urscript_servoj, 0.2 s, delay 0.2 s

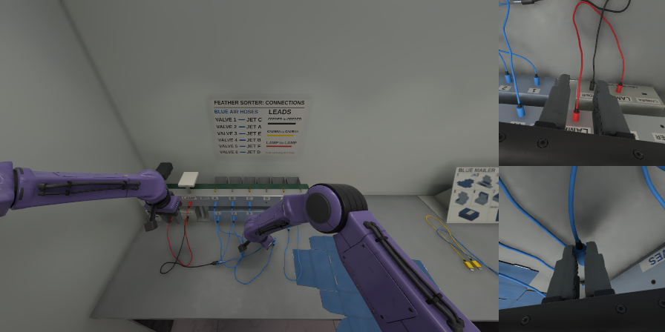R joints 105 -14 24 81 -62 -48 145, 521 -78 50, 25 -28 -93, 75 66 0, 13. L joints 144 38 18 110 -46 -54 46, 502 282 250, 13 -1 -99, 9 100 0, 29. Torso joints 839. Base. Head 0 38. Camera 136 0 788, 79 0 -62, 0 -100 0
servoj([1.8307, -0.2366, 0.4145, 1.4191, -1.0806, -0.8388, 2.5224]) # right
rq_move(220) # right
servoj([2.5096, 0.6627, 0.3110, 1.9274, -0.8040, -0.9370, 0.7999]) # left
rq_move(175) # left
set_torso([0.839])
set_base([0.000, 0.000, 0.0000])
set_head([0.0004, 0.6647])

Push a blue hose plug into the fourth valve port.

servoj([1.8567, -0.1934, 0.4187, 1.4622, -1.2194, -0.7505, 2.3471]) # right
rq_move(255) # right
set_base([0.000, 0.000, 0.0001])
set_head([-0.0008, 0.6642])
